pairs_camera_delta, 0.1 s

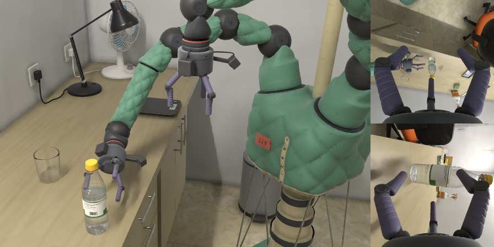R -226 188 1168, -2 66 -75, 52 -64 -57, 102. L 22 -43 1014, -2 90 44, 57 37 -73, 102. Camera 773, 2 -90 -44

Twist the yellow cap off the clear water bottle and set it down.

R: position x=+0 y=+6 z=-7 grip=+1 | L: rotation rx=+0.0 ry=+0.0 rz=+0.1
